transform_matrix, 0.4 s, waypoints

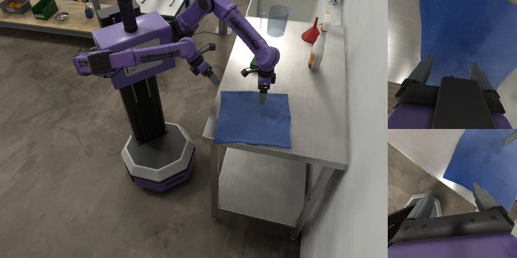R 386 223 1032, 14 46 -87, 99 1 16, 88. L 549 390 977, 0 0 -100, 80 -60 1, 88. Camera 1306 -314 1951, -58 27 -77, 48 88 -5
right matrix: -0.082 0.987 0.140 0.386 0.885 0.007 0.465 0.223 0.458 0.162 -0.874 1.032; gripper: 0.088
left matrix: 0.599 0.801 0.003 0.549 0.801 -0.599 -0.005 0.390 -0.002 0.005 -1.000 0.977; gripper: 0.088

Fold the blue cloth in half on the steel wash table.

right matrix: 0.360 0.877 0.319 0.397 0.719 -0.478 0.504 0.287 0.595 0.048 -0.802 0.989; gripper: 0.087
left matrix: 0.599 0.801 -0.002 0.536 0.801 -0.599 0.002 0.469 0.000 -0.003 -1.000 0.974; gripper: 0.086
